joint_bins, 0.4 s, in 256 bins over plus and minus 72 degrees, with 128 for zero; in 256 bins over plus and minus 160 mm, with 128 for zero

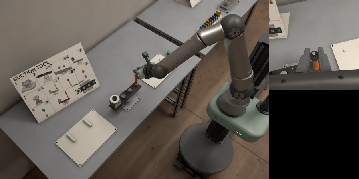R joints 77 20 30 119 -87 44 -63, 280 -498 208, -13 -74 -66, -99 17 0, 16. Torso joints 493. Base. Camera 971 69 1249, -45 -38 -81, -66 75 1

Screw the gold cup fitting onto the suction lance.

128 128 128 128 128 128 128 87 128 128 128 128
